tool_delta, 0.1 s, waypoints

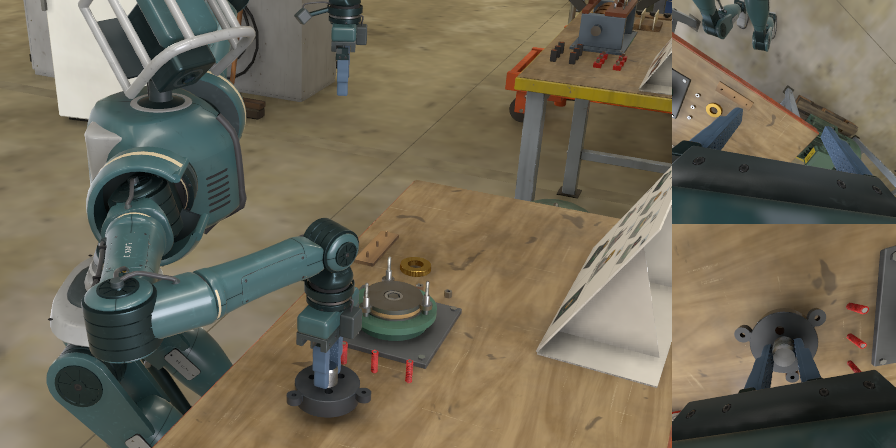R 2 761 1069, 0 100 0, 42 0 91, 29. L 25 527 1746, 0 100 0, 4 0 100, 110. Base. Camera 822, 1 44 90, 100 -2 0

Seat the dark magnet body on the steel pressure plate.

R501502486500500499471 L500501502 B500500500
